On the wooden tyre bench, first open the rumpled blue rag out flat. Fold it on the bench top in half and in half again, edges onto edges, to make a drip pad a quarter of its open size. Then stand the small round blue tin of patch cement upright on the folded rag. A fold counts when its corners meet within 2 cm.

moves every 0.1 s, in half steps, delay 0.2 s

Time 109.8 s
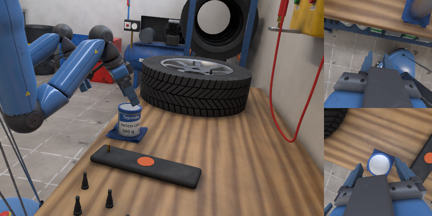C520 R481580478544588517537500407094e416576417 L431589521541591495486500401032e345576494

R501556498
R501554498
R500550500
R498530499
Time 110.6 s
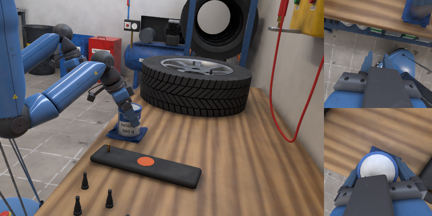C520 R482599478543588518538501407094e411576409 L431589521541591495486500401032e345576494

hold
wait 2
R500500500500500500492
hold
hold
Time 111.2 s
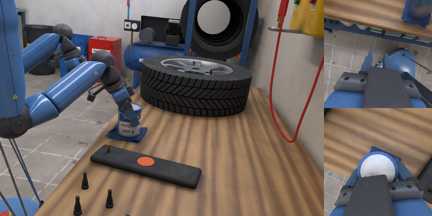C520 R482599478543588518538501407086e411576409 L431589521541591495486500401032e345576494

hold
R500500500500500500492
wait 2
R497484498
R493472493
R486474488498500499500
R481484482
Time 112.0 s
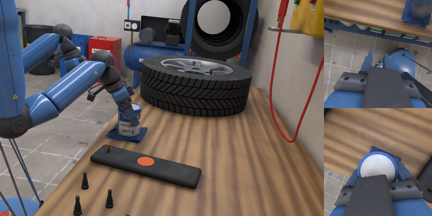C520 R482598478543589518538500407084e411576409 L431589521540591495486500401032e345576494

R485492487
hold
hold
hold
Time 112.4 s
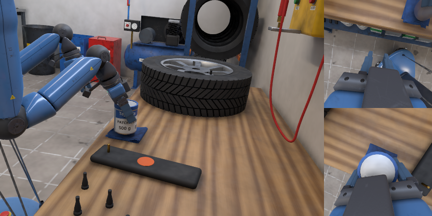C520 R479595475543588517538500407084e409576407 L431589521541591495486500401032e345576494

R500496500
hold
R498500499
R498506499
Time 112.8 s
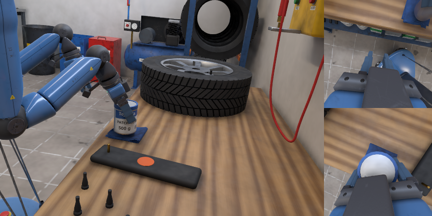C520 R479595475543589517538500407084e409576407 L431589521540591495486500401032e345576494

R498508499501502498500
R498506499
R498506499
R498506499
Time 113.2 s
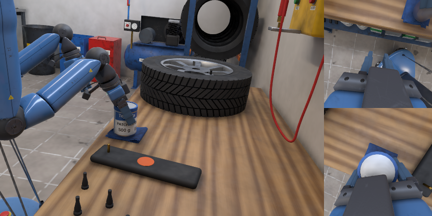C520 R479597475544588517537500407084e409576406 L431589521540591495486500401032e345576494

R498506499
R500506500
R500508500
R498496499
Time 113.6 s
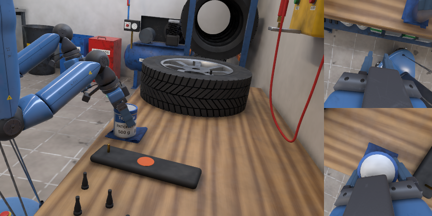C520 R479598475544588517537500407084e408576406 L431589521540591495486500401032e345576494

hold
hold
hold
hold
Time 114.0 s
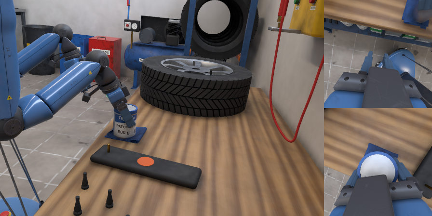C520 R479598475544588517537500407084e408576406 L431589521540591495486500401032e345576494

hold
R500500500500500500510
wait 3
R498498499
R494476498501500498500
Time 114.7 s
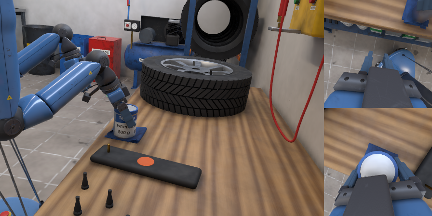C520 R479598475544588517537500407094e408576406 L431589521541591495486500401032e345576494

R491448496502498497500
R491434496502498497500
R492432494502500497500
R500440486501502496500
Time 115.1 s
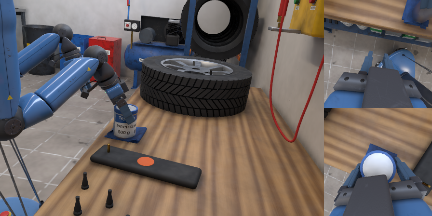C520 R478593474545587518538500407094e408576406 L431589521540591495486500401032e345576494

R515450474501502496500
R536468455502502497500
R554482435501504498500
R563490427501506498500
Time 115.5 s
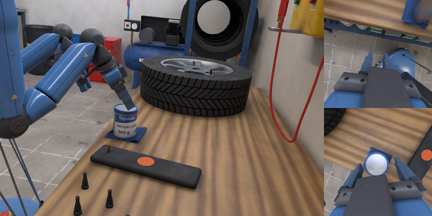C520 R478580471548586519537500407094e410576409 L431589521541591495486500401032e345576494

R565490426499506497500
R564492428499506497500
R566492429499506497500
R567492427499506497500
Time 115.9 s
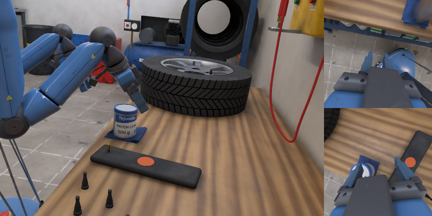C520 R491577456549585519534501406094e411576409 L431589521541591495486500401032e345576494

R564492428499506497500
R541494451
R515496481
hold
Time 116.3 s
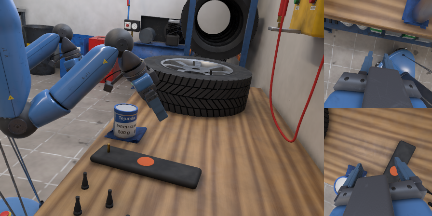C520 R506575440551584517530501405094e417576410 L431589521541591495486500401032e345576494

hold
hold
R500500500
hold
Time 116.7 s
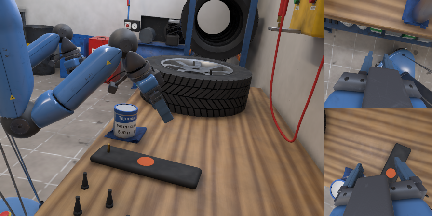C520 R508575438552584516530500405094e418576410 L431589521541591495486500401032e345576494

hold
hold
hold
hold
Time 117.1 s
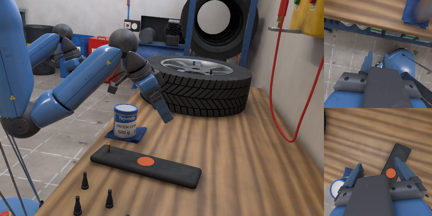C520 R508575438552584516530500405094e418576410 L431589521540591495486500401032e345576494

hold
hold
hold
hold
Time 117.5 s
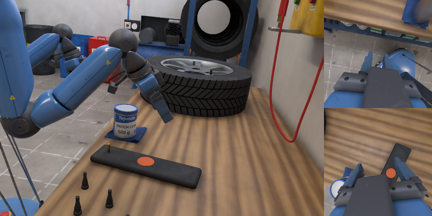C520 R508575438552584516530500405094e418576410 L431589521541591495486500401032e345576494

done
